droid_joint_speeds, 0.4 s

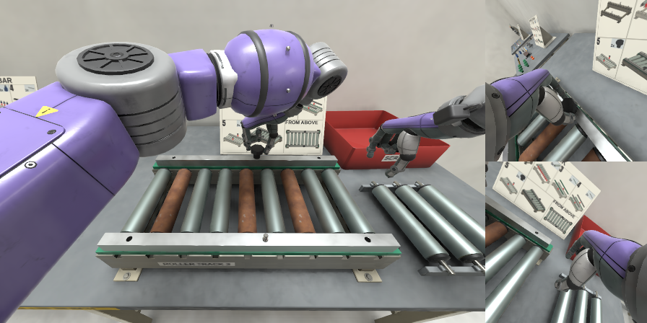R joints 133 81 -84 120 -104 74 -140, 500 -324 961, 0 0 -100, 100 1 0, 35, tips 15 12 124, 14 81 125, 6 44 74, -10 40 66. L joints 137 -9 -97 58 79 -116 131, 575 -40 950, 0 0 -100, -31 -95 0, 21, tips 14 -22 125, 15 -71 125, 6 -45 64, -10 -42 56. Torso joints 309. Base. Head 0 39. Camera 203 0 1201, 78 0 -63, 0 -100 0

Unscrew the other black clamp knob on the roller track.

[0.00, 0.00, 0.00, 0.00, 0.00, 0.00, 0.00, 0.63, 0.000, 0.000, 0.000, 0.000, 0.000, 0.000, 0.000, 0.000, 0.000, 0.000, 0.000, 0.000, -0.01, 0.00, 0.00, 0.01, 0.00, 0.01, 0.01, 0.73, -0.005, 0.040, 0.006, -0.004, -0.040, 0.007, 0.000, 0.000, 0.000, 0.000, 0.000, 0.000, 0.002, 0.000, 0.000, 0.000, 0.00, 0.00]
